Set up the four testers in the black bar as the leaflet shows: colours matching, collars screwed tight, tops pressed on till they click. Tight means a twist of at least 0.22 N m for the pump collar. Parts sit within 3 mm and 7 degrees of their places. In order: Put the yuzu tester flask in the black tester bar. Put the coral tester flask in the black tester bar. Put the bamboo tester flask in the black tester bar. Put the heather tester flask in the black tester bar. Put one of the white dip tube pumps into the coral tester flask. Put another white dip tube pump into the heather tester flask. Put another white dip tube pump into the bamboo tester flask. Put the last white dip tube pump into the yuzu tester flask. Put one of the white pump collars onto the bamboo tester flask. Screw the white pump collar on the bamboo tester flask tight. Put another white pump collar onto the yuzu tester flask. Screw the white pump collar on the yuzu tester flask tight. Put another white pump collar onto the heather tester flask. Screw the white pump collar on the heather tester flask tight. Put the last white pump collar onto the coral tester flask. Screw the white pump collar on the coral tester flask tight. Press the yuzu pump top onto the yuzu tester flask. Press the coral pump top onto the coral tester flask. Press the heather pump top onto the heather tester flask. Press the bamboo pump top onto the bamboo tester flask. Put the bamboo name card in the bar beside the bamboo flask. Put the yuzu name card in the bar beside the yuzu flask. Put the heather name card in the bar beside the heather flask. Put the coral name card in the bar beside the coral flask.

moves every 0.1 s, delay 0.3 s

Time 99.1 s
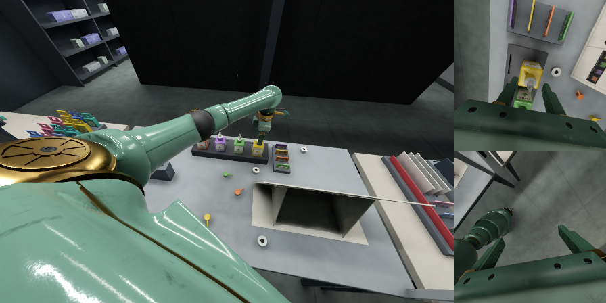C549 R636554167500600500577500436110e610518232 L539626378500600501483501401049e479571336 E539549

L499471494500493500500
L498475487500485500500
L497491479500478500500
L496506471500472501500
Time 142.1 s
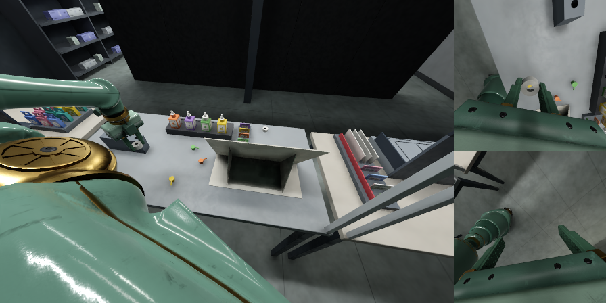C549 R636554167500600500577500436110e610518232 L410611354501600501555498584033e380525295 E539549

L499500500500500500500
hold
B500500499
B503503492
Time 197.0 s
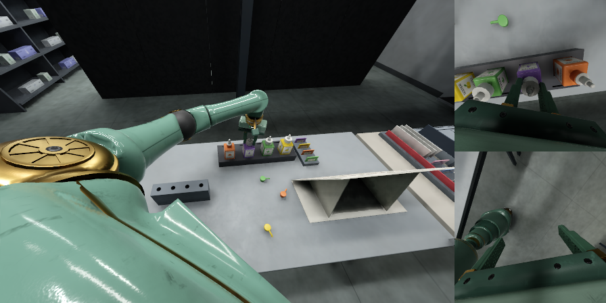C549 R636554167500600500577500436110e610518232 L527630376500600501407499538032e464573339 E539549

L499500500500543501500
L499500500500520501500
hold
hold
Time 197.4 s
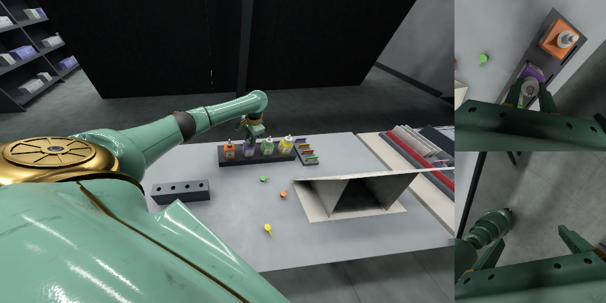C549 R636554167500600500577500436110e610518232 L527630376500600501466499594032e464574338 E539549

L499500500500500500514
L499500500500500500509
hold
hold
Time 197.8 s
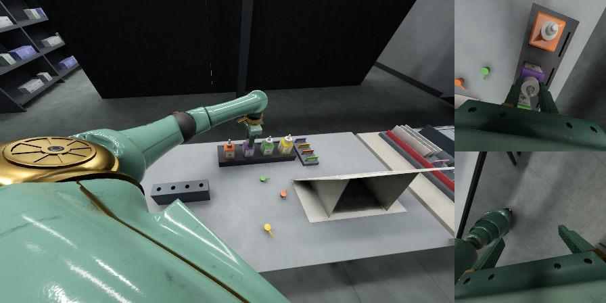C549 R636554167500600500577500436110e610518232 L527630376500600501483499599032e464574338 E539549

L500499499500497500500
L500499499500478500500
L500500500501457500500
L500500500501448500500
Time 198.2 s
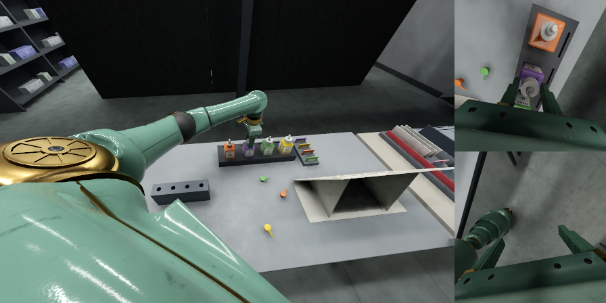C549 R636554167500600500577500436110e610518232 L527630376500600501483499599041e464574338 E539549

L500499499500447500500
L499499499500446500500
L499500500501445501500
L499500500501446501500
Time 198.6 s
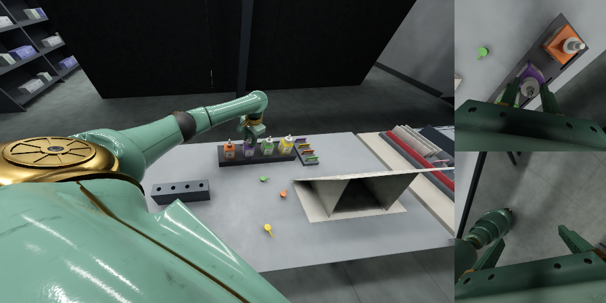C549 R636554167500600500577500436110e610518232 L527630376500600501436499577041e464574338 E539549

L500499499500447500500
L500499499500446500500
L500500500501447500500
L500500500501447500500
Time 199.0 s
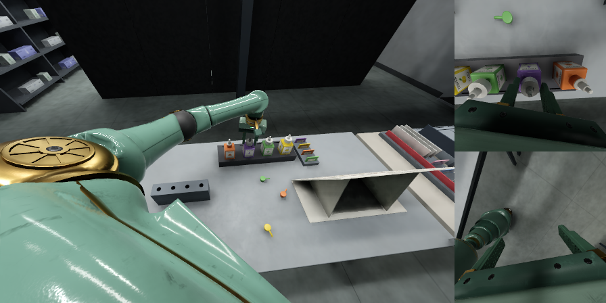C549 R636554167500600500577500436110e610518232 L527630376498600500400498507041e465573339 E539549

L500499500501447500500
L500499500500447500500
L499499500500446500500
L499500499500447500500
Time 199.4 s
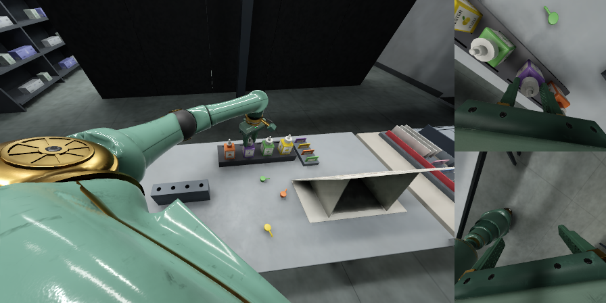C549 R636554167500600500577500436110e610518232 L527630376499600499426499433041e465573339 E539549

L500500499501447500500
L500500500501446500500
L500499500500446500500
L500499499500447500500
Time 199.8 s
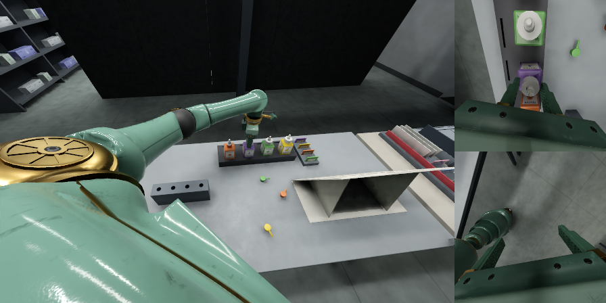C549 R636554167500600500577500436110e610518232 L527630376500600499496499400041e464572339 E539549

L500500499500446500500
L500500500500447500500
L499499500500447500500
L499499500501446500500
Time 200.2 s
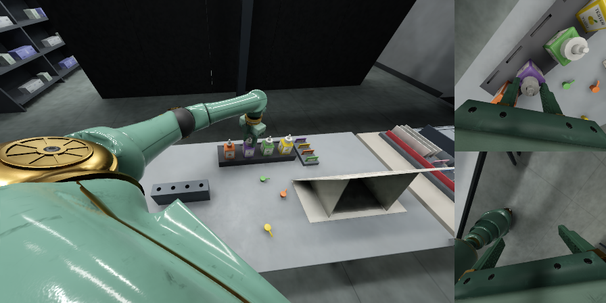C549 R636554167500600500577500436110e610518232 L527630376501600499570499429041e464571340 E539549

L500499500501446500500e498494503
L500499500501446500500
L499499500500450500500
L500500500500469500500
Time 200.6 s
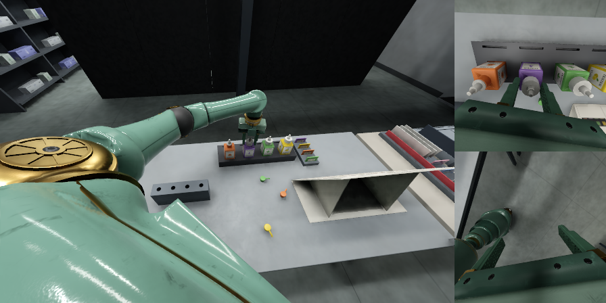C549 R636554167500600500577500436110e610518232 L527630376501600500600499500041e463571340 E539549

hold
hold
L500499499500500500500
hold
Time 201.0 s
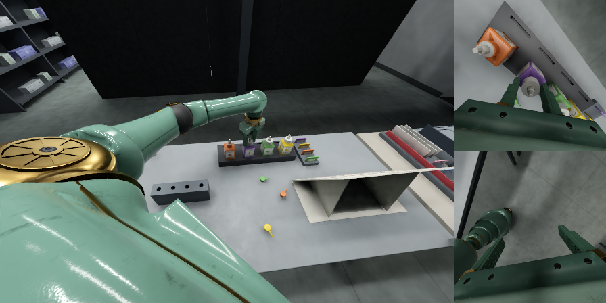C549 R636554167500600500577500436110e610518232 L527630376501600501578499563041e463569341 E539549

hold
L499500500500500500460
hold
hold
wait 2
